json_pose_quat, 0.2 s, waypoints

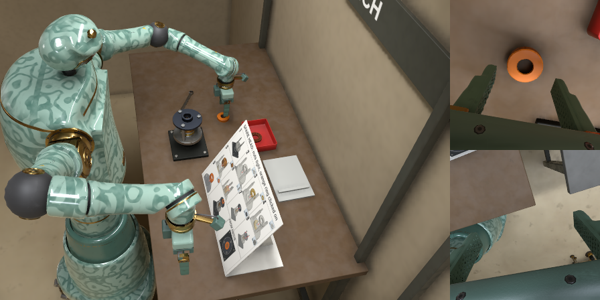R 330 -465 319, 1 0 -100, 0 -100 0, 110. L 540 319 62, 0 -1 -100, 9 -100 1, 67. Base. Camera 322 -1011 1290, 12 66 -74, 99 -12 5
{"right": {"position": [0.330, -0.465, 0.319], "rotation": [0.001, 1.000, 0.001, 0.003], "gripper": 0.110}, "left": {"position": [0.540, 0.319, 0.062], "rotation": [0.003, 0.999, 0.044, -0.001], "gripper": 0.067}, "base": [0.000, 0.000, 0.000]}

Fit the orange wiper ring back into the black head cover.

{"left": {"position": [0.539, 0.318, 0.048], "rotation": [0.003, 0.999, 0.043, -0.001]}}
